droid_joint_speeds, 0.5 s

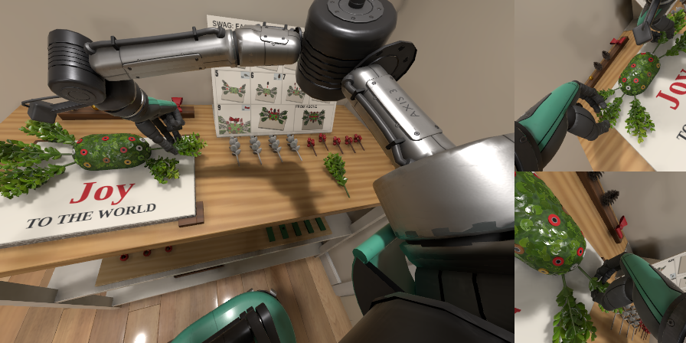R joints 122 15 -106 90 76 -97 80, 555 -56 847, -25 -33 -91, 94 -30 -16, 17, tips 16 32 124, 23 64 125, 6 64 125, -10 43 56, -22 42 51. L joints 113 68 -87 101 100 -57 -8, 594 234 921, 7 -5 -100, -76 65 -8, 22, tips 15 -28 124, 24 -65 126, 6 -65 125, -10 -40 66, -22 -39 60. Torso joints 132. Base. Head -30 36. Camera 195 -44 1160, 51 -40 -76, -48 -87 14

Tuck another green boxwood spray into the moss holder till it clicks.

[-0.01, -0.05, 0.00, -0.06, 0.01, -0.02, -0.02, 0.98, 0.000, 0.000, 0.000, 0.000, 0.000, 0.000, 0.000, 0.000, 0.000, 0.000, 0.000, 0.000, 0.000, 0.000, 0.000, 0.00, 0.00, 0.00, 0.00, 0.00, 0.00, 0.00, 0.77, 0.000, 0.000, 0.000, 0.000, 0.000, 0.000, 0.000, 0.000, 0.000, 0.000, 0.000, 0.000, 0.000, 0.000, 0.000, 0.000, 0.000, 0.000, 0.000, 0.00, 0.00]
